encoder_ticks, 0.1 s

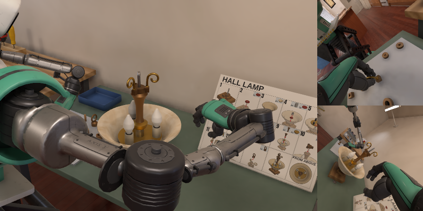R joints 82 83 -81 86 160 -70 -108, 490 -340 992, 34 47 -81, 0 87 50, 28, tips 15 25 124, 24 68 125, 6 69 125, -10 40 66, -21 39 60. L joints 76 55 -91 89 104 -97 -134, 386 273 777, 0 0 -100, 98 20 0, 3, tips 15 -37 125, 24 -54 127, 7 -56 126, -10 -40 66, -21 -39 60. Torso joints 236. Base. Camera -200 -813 1504, 64 61 -47, 69 -72 1
2983,2996,1124,3022,3863,1257,817,28,15,25,124,24,68,125,6,69,125,-10,40,66,-21,39,60,2911,2670,1017,3066,3234,941,518,3,15,-37,125,24,-54,127,7,-56,126,-10,-40,66,-21,-39,60,236,0,0,2048

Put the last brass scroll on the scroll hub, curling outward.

2983,2995,1124,3022,3863,1257,817,28,15,25,124,24,67,125,6,69,125,-10,40,66,-21,39,60,2911,2670,1017,3066,3234,941,518,0,16,-46,122,22,-47,125,6,-53,124,-10,-40,64,-21,-40,59,236,0,0,2048
